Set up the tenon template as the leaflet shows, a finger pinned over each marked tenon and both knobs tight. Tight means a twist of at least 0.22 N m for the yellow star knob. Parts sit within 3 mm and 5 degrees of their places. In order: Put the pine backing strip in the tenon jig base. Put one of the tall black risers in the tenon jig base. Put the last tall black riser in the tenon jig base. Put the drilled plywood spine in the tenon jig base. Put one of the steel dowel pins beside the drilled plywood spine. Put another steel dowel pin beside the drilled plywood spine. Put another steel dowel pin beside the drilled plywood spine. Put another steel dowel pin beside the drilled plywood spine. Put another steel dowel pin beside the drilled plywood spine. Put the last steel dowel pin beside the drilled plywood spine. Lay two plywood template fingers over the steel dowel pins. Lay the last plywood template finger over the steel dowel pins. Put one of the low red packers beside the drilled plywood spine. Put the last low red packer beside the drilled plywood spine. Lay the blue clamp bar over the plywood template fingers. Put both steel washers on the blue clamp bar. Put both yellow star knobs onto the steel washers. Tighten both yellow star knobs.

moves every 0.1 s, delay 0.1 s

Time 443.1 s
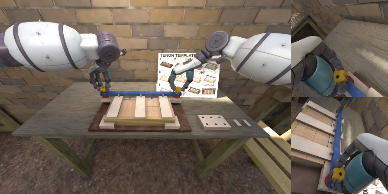C536 R545572368500600500404500527025t522534653i530581654m505579654e639534277 L438572370500600500591500457025t521465653i530419655m506419654e363515304

R500501501500512500500 L500500500500511500500
R499501500500522500500t501520495 L500501499500521500500
R499502500500531500500 L500502500500531500500
R499502500501537500500 L499502500500538499500t502486496m501504499
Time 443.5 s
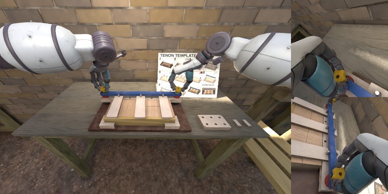C536 R545572368500600499415501553025t521534653i531580654m506579654e642532273 L438572370499600500575500434025t521465653i530419655m505419654e357517300

R499502501501540500500 L499502499500540499500t502484496i499513497
R499501501501540500500 L499502499500540499500t503482495i499514496m501505498
R499502501500540500500 L499502500500540499500t502481494
R499502501500540500500 L499502500500540498500i499515495
